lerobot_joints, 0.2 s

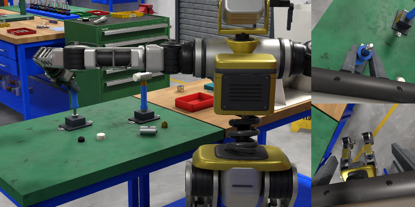R joints 120 35 -71 105 -54 116 -98, 316 -128 413, 0 0 -100, 0 -100 0, 110. L joints 83 97 -94 62 -42 68 -79, 376 622 158, 57 -37 -73, -54 -84 1, 24. Torso joints 401. Base. Camera -1504 145 689, 95 8 -30, 8 -100 -1
{"right_j1.pos": 119.8, "right_j2.pos": 35.4, "right_j3.pos": -70.9, "right_j4.pos": 105.0, "right_j5.pos": -53.6, "right_j6.pos": 115.5, "right_j7.pos": -97.5, "right_grip.pos": 100, "left_j1.pos": 82.9, "left_j2.pos": 96.7, "left_j3.pos": -93.8, "left_j4.pos": 62.4, "left_j5.pos": -41.5, "left_j6.pos": 68.0, "left_j7.pos": -79.2, "left_grip.pos": 22, "t1.pos": 401.0, "forward.pos": 0.0, "left.pos": 0.0, "turn_left.pos": 0.0}

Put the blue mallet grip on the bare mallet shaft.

{"right_j1.pos": 119.9, "right_j2.pos": 35.4, "right_j3.pos": -70.8, "right_j4.pos": 104.9, "right_j5.pos": -53.5, "right_j6.pos": 115.6, "right_j7.pos": -97.5, "right_grip.pos": 100, "left_j1.pos": 80.7, "left_j2.pos": 95.7, "left_j3.pos": -97.1, "left_j4.pos": 61.5, "left_j5.pos": -37.2, "left_j6.pos": 64.9, "left_j7.pos": -83.0, "left_grip.pos": 0, "t1.pos": 400.3, "forward.pos": 0.0, "left.pos": 0.0, "turn_left.pos": 0.0}
